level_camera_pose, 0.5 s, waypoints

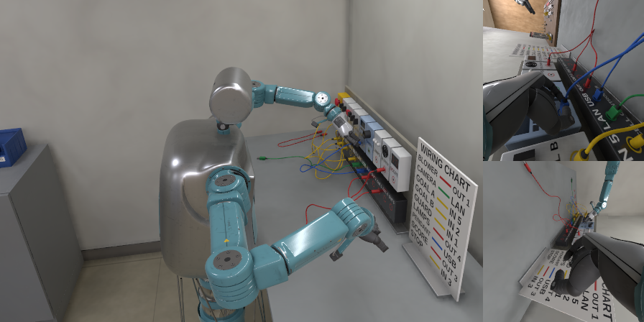R 293 693 901, 67 74 6, -9 0 100, 15, tips 17 26 106, 17 68 108, 6 43 74. L 398 740 1587, 64 77 3, -10 5 99, 5, tips 18 -32 107, 18 -60 108, 7 -45 63. Base. Camera 921, -4 44 90, 100 9 0
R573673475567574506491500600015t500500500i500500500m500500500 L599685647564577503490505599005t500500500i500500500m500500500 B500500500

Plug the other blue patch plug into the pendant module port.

Rm500500499 L600685647564577503490505599000t501483491i503516490
